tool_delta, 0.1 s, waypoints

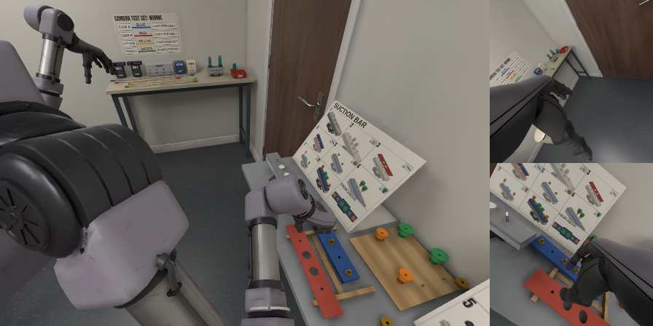R 184 533 391, -1 100 6, 94 -1 33, 21, tips 15 21 124, 23 72 125, 5 44 74, -11 41 66, -27 38 59. L -555 277 896, 0 100 0, -35 0 -94, 96, tips 15 12 123, 26 -105 124, 5 -106 125, -16 -106 122, -40 -102 103. Base. Camera 623, 0 62 79, 100 -1 0

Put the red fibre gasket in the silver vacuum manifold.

R472488510501501497501t500500500i500499500m500500500r500500500l500500499 L500500500500500500500 B500500501
